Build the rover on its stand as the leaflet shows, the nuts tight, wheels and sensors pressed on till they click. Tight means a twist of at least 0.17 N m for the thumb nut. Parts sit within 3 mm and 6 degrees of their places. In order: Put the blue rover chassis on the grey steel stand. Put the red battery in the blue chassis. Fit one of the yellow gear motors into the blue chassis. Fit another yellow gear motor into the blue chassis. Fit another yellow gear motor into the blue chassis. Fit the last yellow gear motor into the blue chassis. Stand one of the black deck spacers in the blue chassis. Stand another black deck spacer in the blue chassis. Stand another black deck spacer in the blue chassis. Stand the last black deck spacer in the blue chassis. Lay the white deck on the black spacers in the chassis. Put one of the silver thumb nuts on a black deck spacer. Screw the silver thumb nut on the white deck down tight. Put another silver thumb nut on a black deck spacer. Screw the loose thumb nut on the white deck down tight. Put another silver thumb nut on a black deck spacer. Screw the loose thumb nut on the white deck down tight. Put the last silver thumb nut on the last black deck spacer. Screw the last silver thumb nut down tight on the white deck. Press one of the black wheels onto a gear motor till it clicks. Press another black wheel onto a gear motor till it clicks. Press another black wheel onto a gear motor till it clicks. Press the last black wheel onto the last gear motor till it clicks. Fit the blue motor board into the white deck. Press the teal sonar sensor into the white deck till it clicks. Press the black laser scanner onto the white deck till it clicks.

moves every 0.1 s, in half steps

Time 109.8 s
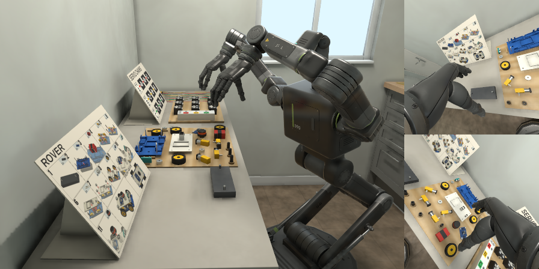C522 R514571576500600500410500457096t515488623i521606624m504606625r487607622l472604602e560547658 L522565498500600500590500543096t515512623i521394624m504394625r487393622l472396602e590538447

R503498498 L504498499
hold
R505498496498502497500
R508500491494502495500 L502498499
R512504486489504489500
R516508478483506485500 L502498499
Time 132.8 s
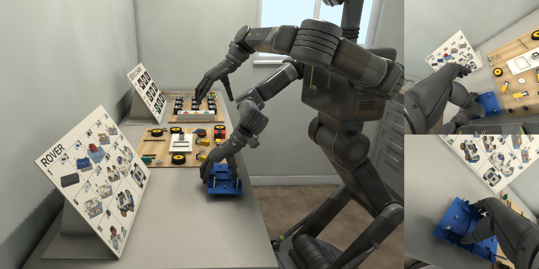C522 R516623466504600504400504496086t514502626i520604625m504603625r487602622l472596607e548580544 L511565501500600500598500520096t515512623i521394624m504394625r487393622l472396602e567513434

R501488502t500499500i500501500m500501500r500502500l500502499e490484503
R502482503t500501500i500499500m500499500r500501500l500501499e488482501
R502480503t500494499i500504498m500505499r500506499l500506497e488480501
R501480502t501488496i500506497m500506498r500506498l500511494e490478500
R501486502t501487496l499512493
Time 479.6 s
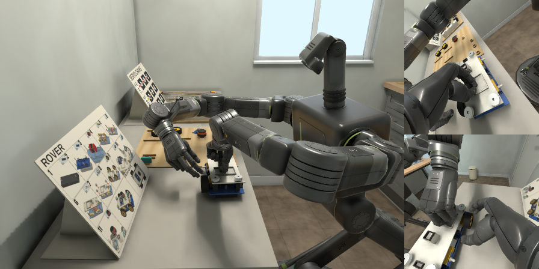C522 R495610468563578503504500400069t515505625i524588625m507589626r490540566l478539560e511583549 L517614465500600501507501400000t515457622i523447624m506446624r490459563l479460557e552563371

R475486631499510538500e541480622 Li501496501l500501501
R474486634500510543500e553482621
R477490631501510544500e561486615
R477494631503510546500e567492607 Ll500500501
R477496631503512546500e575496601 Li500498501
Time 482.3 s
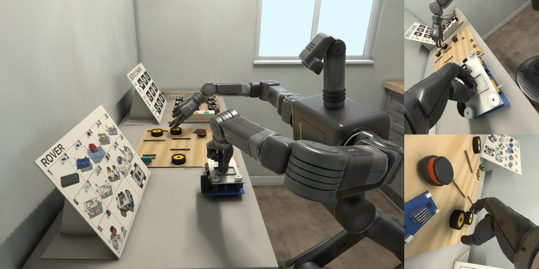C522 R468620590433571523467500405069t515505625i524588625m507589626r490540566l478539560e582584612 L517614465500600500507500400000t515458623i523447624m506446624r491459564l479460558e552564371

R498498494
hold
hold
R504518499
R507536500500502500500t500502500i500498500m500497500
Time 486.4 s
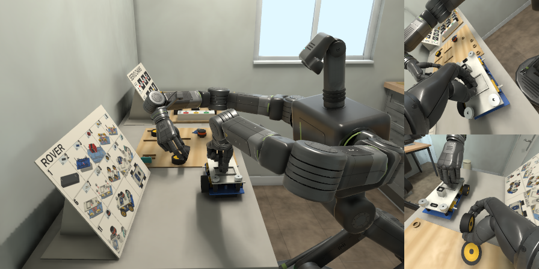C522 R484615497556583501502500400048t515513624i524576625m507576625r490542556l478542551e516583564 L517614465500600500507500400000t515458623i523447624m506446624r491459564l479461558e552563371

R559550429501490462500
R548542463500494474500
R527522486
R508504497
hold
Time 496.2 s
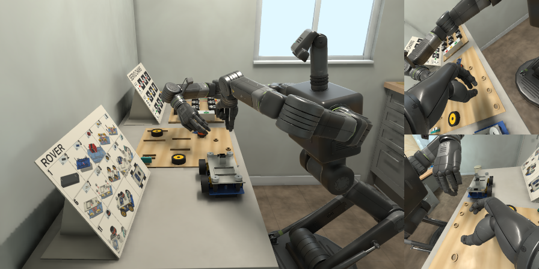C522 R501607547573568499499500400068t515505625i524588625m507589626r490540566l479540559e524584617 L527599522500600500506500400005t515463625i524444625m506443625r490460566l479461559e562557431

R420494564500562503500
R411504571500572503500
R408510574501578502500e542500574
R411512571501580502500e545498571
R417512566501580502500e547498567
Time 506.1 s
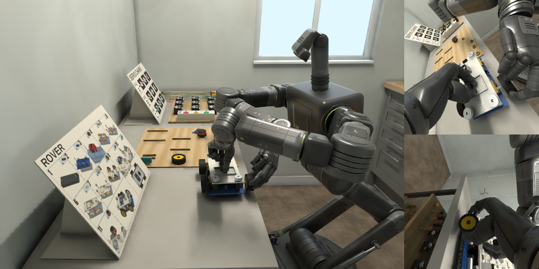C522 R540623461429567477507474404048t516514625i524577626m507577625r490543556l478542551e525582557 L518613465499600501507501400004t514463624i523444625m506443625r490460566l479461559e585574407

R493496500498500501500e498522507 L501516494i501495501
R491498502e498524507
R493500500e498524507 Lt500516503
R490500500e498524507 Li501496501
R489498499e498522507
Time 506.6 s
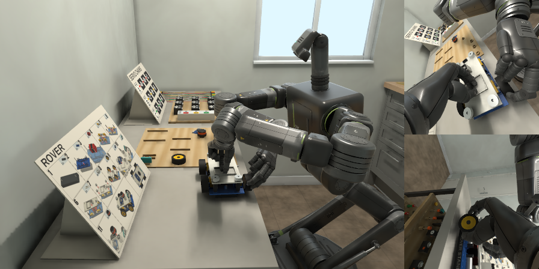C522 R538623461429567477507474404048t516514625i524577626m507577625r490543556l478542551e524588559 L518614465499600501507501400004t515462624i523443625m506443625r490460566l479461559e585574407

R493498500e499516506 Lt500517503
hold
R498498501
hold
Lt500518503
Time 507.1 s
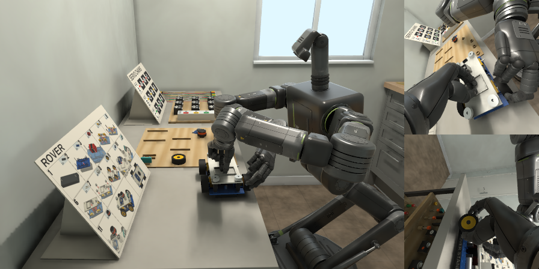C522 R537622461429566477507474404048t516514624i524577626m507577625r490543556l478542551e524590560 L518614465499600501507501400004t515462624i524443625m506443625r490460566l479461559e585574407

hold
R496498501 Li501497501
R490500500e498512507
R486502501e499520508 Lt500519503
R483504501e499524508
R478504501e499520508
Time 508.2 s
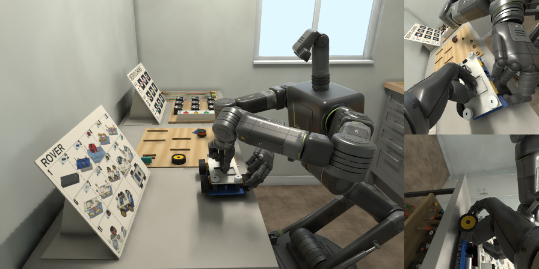C522 R536622460430567476508474404048t519514624i525577625m506576625r490543556l478542551e524595561 L518613465499600501507501400006t513464624i524443625m506443625r490460566l479461559e585574407

R476506501
R486504501
R494502502 Lt504516503i500498501
R501500502 Lt504516504
R505500504 Lt504516504
R507500502 Lt504516503
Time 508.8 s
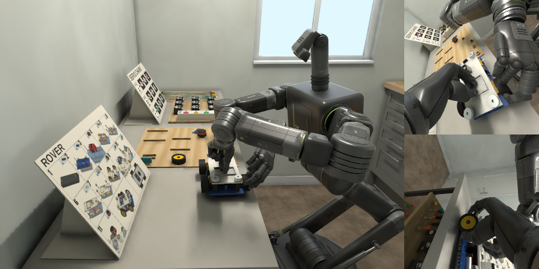C522 R537622461429566477507474404048t517514624i525577625m506577625r490543556l478542551e524595561 L518613465499600501507501400005t515463625i524442626m506443625r490460566l479461559e585574407

R508500501
Li500501499
R507498502
Rt504540488m500479493 Lt502516502i500501499
Lt501516502
Rt504535491i498481496m500482494
R504498502t501515498i499492499m500492498
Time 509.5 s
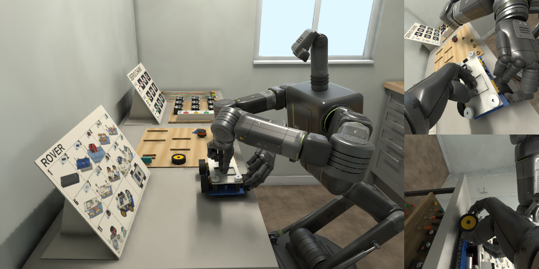C522 R537622461429566477507474404048t516514624i525577625m506577625r490543556l478542551e524595560 L518614465499600500507500400005t516463624i524443625m506443625r490460566l479461559e585574407

R501498502t499500500i500501500m499500500 Lt500516503
Rt500499500i500501500m500501500
Rt500499500i500502500m500502500
Rt500499500i500502500m500502500
Rt500496500i500504500m500504500
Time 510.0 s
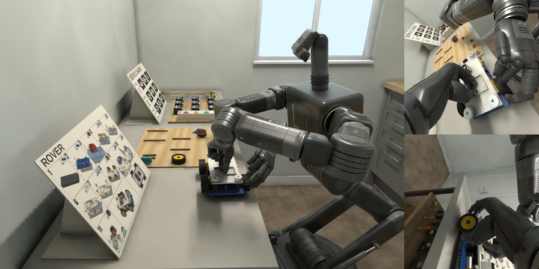C522 R537622461429566477507474404054t516511624i525580625m506580626r490543556l478542551e524595560 L518614465499600500507500400005t515463624i524443625m506443625r490460566l479461559e585574407

R500498500t499492500i500509500m500509500r500498503l500499501
Ri499508500r500498506l501498505
Rt499497500i499504500l500498504
Rl501499506
Rm501500500r500500502
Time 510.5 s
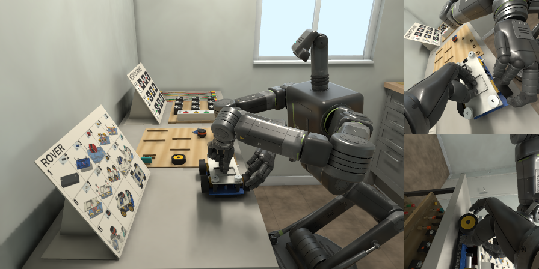C522 R537622461429566477507474404069t515504625i524588626m506589626r490541562l479539557e524595560 L518614465499600500507500400005t515463624i524443625m506443625r490460566l479461559e585574407

Rt500501500r500500502l501500504 Lt500515503
Rr500500502l500500502
R508496501r500500502
R527486502r500500502
R545472509
R557454522e506474478
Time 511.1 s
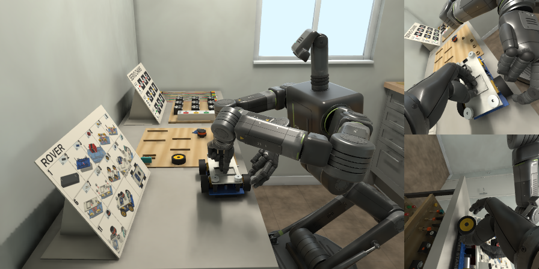C522 R541620461429566477507474404068t515505624i524588626m507588626r490540565l479539559e525594558 L518614465499600500507500400005t515463624i524443625m506443625r490460566l479461559e585574407

R547442545e498464497
R515432572e481438540
R471436590e469430587
R431448594e467446621
R406466588502506493500e474476634
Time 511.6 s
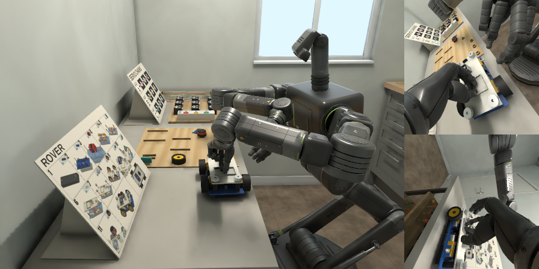C522 R541606478429566476507474404068t515505625i524588626m507588626r490540566l479539559e520582571 L518613465499600500507500400005t515462624i524443625m506443625r490460566l479461559e585574407

R392476576504516479500e484506621
R393480565502528463500e495514595
R400488554501540449500 Lt500515503
R409490545496546440500
R415494538491548436500
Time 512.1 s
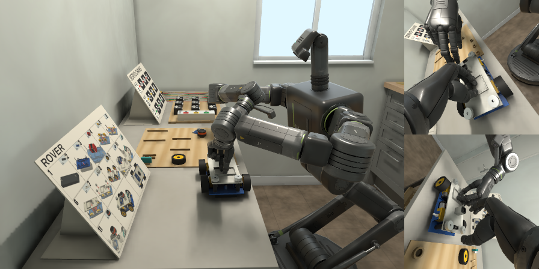C522 R517602495451587492475477406068t515505625i524588626m507588626r490540566l479539559e519584593 L518613465499600500507500400005t515463624i524443625m506443625r490460566l479461559e585574407

R418496538485550438500
R421498538479550440500
R424500536473548442500 Lt500515503
R425504537467548444500
R425506537463550448500
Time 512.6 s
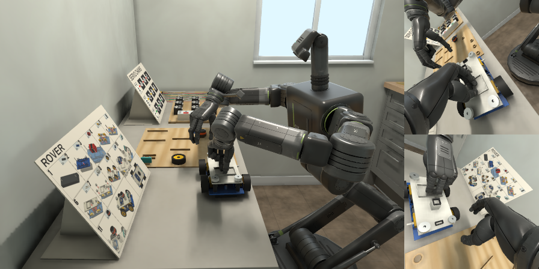C522 R499603504497599484429487430068t515505625i524588626m507588626r490540566l479539559e520591601 L518613465499600500507500400005t515463625i524443625m506443625r490460566l479461559e585574407

R425510540459550453500
R425514540454548457500e518548549
R423518541449548461500
R429526539450546468500
R445542530457538477500
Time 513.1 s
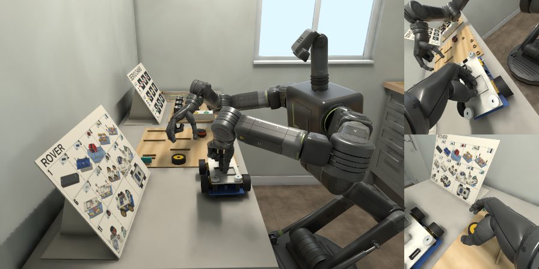C522 R481606513516581443405497469068t515505625i524588626m507588626r490540566l479539559e525604613 L518613465499600500507500400005t515463625i524443625m506443625r490460566l479461559e585574407

R465556520469528486500 Lt499514502
R483568508482514493500
R496562501
R500538497
R503512498
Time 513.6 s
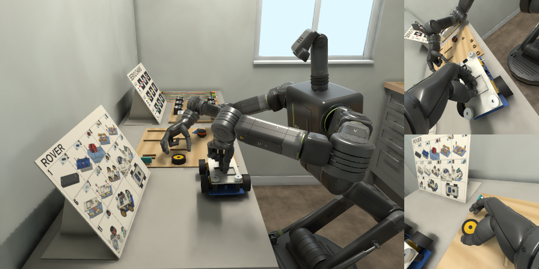C522 R476620515514570430402500481068t515505625i524588626m507588626r490540566l479539559e530616617 L518613465499600500507500400006t515463624i524443625m506443625r490460566l479461559e585574407

Lt499513502
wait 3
R500498497
hold
R502498496
hold
Lt499512503i499501501
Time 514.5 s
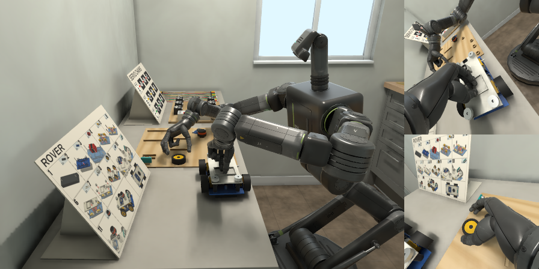C522 R476620515513570430402500481068t515505625i524588626m507588626r490540566l479539559e530616617 L518614465499600500507500400005t515463624i524443625m506443625r490460566l479461559e585574407

hold
R500500497
R500514497 Lt500512502
R502530499503502500500t500501500i500499500m500498500 Li500499500
R503538500t500505500i500496500m500495500
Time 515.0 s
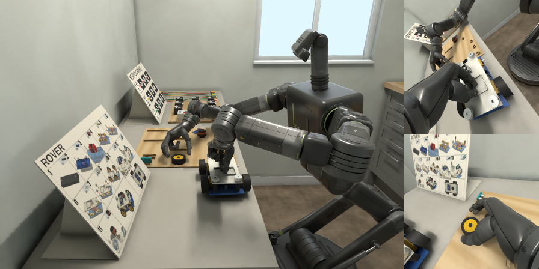C522 R476624515513571431402500482067t515506624i524588626m507587626r490540566l479539559e531617617 L518613465499600500507501400005t515464624i523444626m506443625r490460566l479461559e585574407

R503532500 Lt500511502
R503526500t500504500i500496500m500495500
Rt500504500i500496500m500495500
R501496502500500500500t500504500i500496500m500495500 L501498502500500500500i501499499 B500500500
Rt500504500i500495500m500494500
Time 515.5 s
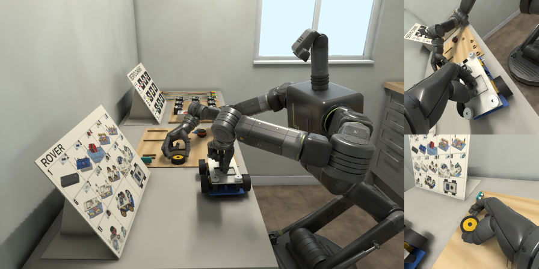C522 R475625515511571431402499482053t515512625i524581626m507579626r490540566l479539559e531618617 L518613465500600501507501400006t515464624i524443625m506443625r490460566l479461559e585574407

R501498502t500504500i500495500m500494500 Lt500512502
Rt500504500i500495500m500499500 Lt501510502i500500501
Rt499499500i500495500 Lt501509502
R500498503500500500500i500494500
Ri500494500e498488507
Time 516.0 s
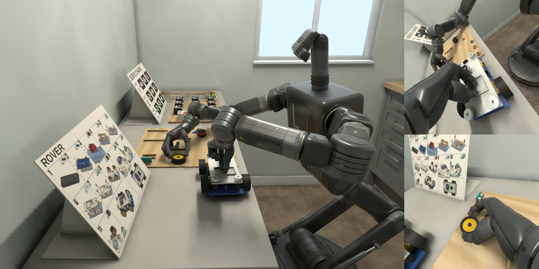C522 R475624515511571431402498482048t515512625i524572626m507578626r490540566l479539559e531618617 L518613465499600501507501400007t515465625i524443626m506443625r490460566l479461559e585574407

Ri500494500e496480511 Lt501508501
Ri500494500 Lt500507501
Ri500494500
Ri500494500
R502500499i500494500 Lt499506501
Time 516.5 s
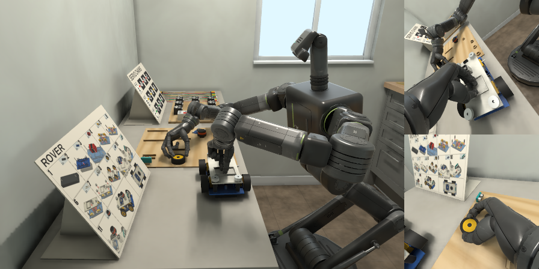C522 R475624515511571431402498482044t515512625i524563626m507578626r490540566l479539559e531615618 L518613465499600501507501400007t515465625i524443626m506443625r490460566l479461559e585574407

Ri500494500
R503496500t500502500i500518500m500502500 Lt499505501
R503492500t500496500i500526500m500508500
R501490502t500493499i500524499m500510499 Lt499504501
Rt500493500i500512499
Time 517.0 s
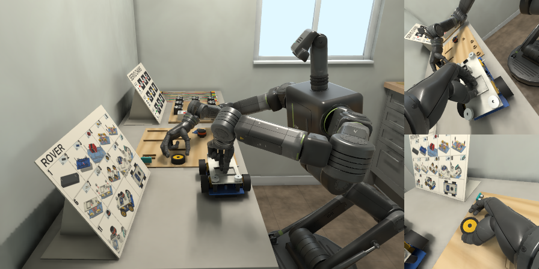C522 R475623515511571431402498482063t515507624i524585626m507586625r490540566l479539559e530615618 L518613465499600501507501400007t515465624i524443626m506443625r490460566l479461559e585574407

Lt499503501
Rt500499500
hold
hold
Lt499503501
hold
hold
Lt499503501
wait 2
Re498490504
R503498500e493470513 Lt499503500
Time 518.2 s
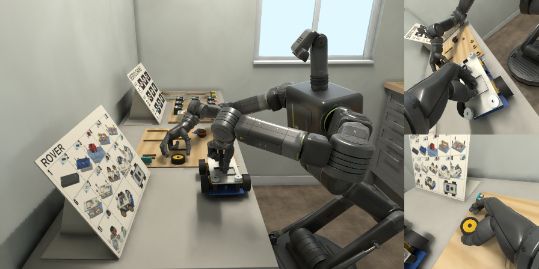C522 R475623515511571431402498482068t515505624i524588625m507588625r490540566l479539559e530614619 L518613465500600501507501400006t515463625i524443626m506443625r490460566l479461559e585574407

Re490454520
Re490446520
Re491444517
Re493444513
Re493446510
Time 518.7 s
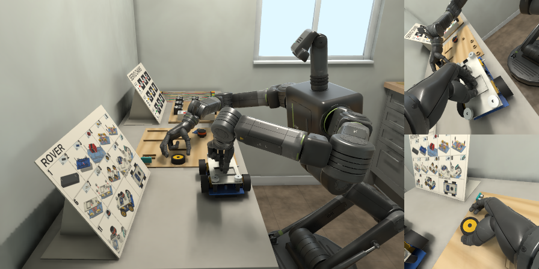C522 R475623515511571431402498482068t515505624i524588625m507588625r490540566l479539559e528602623 L518613465500600501507501400006t515463624i524443626m506443625r490460566l479461559e585574407

R501498502e495456506
hold
R501498502 Lt500502500
Lt500502500
Lt500502501
Li500501499
R503500500
R504508502499500498500
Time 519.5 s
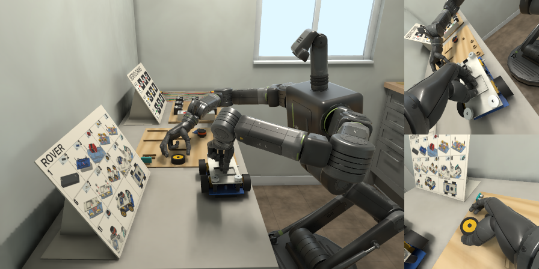C522 R475623515511571431402498482068t515505624i524588625m507588625r490540566l479539559e528596624 L518613465500600501507501400005t515463625i524444625m506443625r490460566l479461559e585574407

R506516501499498496500t500504500i500497500m500497500
R506520501t500506500i500495500m500495500
R503518500t500506500i500495500
R503512500t500505500i500495500m500495500
Rt500504500i500495500m500495500
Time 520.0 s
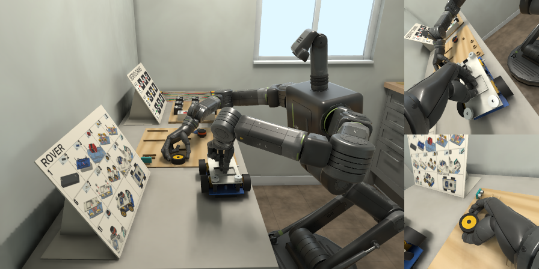C522 R476628515513571431402500481056t515512624i524582625m507583625r490540566l479539559e528598624 L518613465500600501507501400005t515463625i524444625m506443625r490460566l479461559e585574407

Rt500504500i500495500
Rt500499500i500499500m499495500
Ri500501500m499495500
Rt500506500i499497500m499498500
Rt502523497i499489499m499492499r500500498l500500498 Lt500502500
Rt503537491i498482497m499485496r500500497
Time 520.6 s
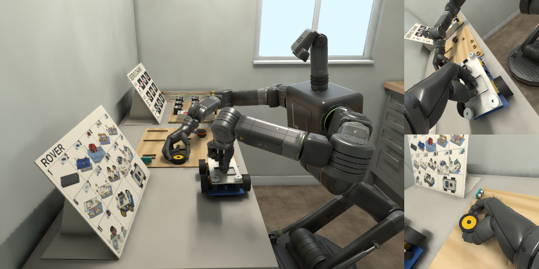C522 R476627515513571431402500481050t515514624i524579625m506579625r490540565l479539559e528598624 L518613465500600501507501400005t515463625i524444625m506443625r490460566l479461559e585574407

Rt503540488i498480496m499481494l501500497
R501498502t503540488i498477495m499479494r500500497
R501484502t503539488r500500497l501501498
R501472502l500500498
R502472499t504540487m500480494r500500497l500500498
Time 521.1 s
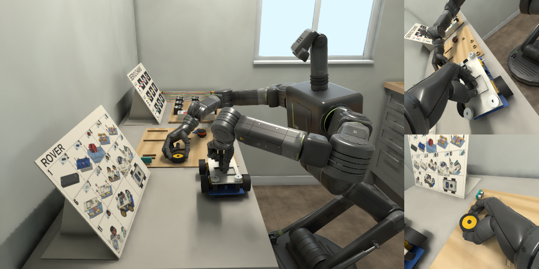C522 R476626515513571431402500481048t515515624i524578625m506579625r490540561l479540556e528597624 L518613465500600501507501400005t515463624i524444625m506443625r490460566l479461559e585574407

R503486500
Rr500501497l500501498
R501496502
hold
Rr499501499l500501498
hold
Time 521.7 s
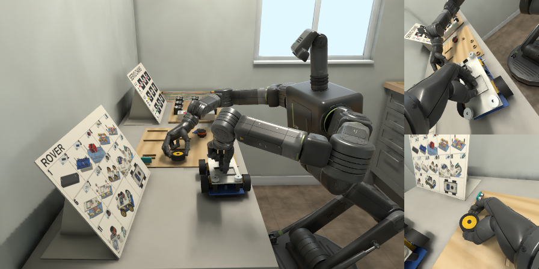C522 R476624515513571431402500481048t515516624i524578625m506579625r490542557l478541551e528596624 L518613465500600501507501400005t515463624i524444625m506443625r490460566l479461559e585574407

R500496500
Rr500501499
Lt501501501
hold
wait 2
R542488508
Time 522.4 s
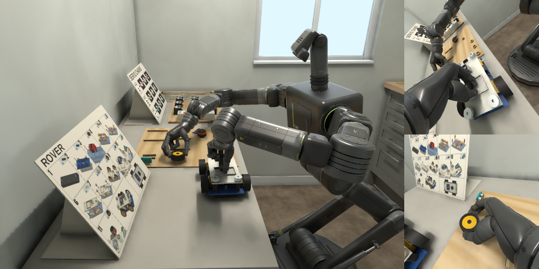C522 R476623515513571431402500481048t515516624i524578625m506579625r490542556l478542551e528596624 L518613465499600501507501400004t515463625i524444625m506443625r490460566l479461559e585574407

R583478512e518494537 Lt500502500
R618470512e522492541
R632472507e518494534
R640476501e513500523
R643478496502498499500e503498508
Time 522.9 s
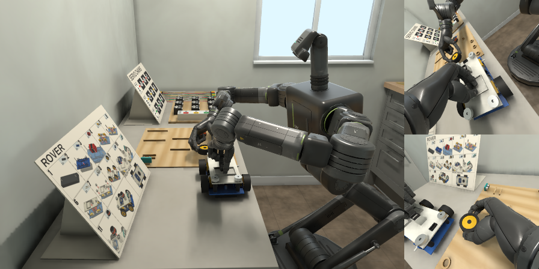C522 R506618517513571431402500482048t515516624i524578625m506579625r490542556l478542551e532595632 L518613465500600501507501400005t515463624i524444625m506443625r490460566l479461559e585574407

R640478488512486503500e488484484
R632478484526474508500e472462461
R620482478541458514500e460438438
R607486475551448521500
R596488474556442527500
